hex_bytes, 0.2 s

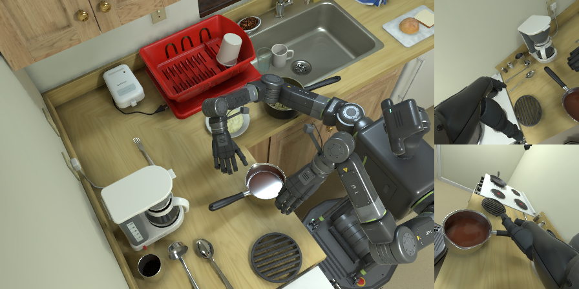R -22 1341 750, 13 98 -12, 12 -14 -98, 0, tips 64 95 80, 23 81 105, 5 84 111, -13 79 106, -32 69 91. L 165 1129 520, 0 100 0, 86 0 50, 96, tips 15 12 123, 21 -106 124, 4 -106 125, -13 -107 122, -28 -104 102. Camera 1485, -5 85 53, 100 6 0

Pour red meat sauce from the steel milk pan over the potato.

7C19DC8998A378668AFFF8008008008008008008008008008008008008008008008018047FF800800800000800800800800800800800800800800800800800800800
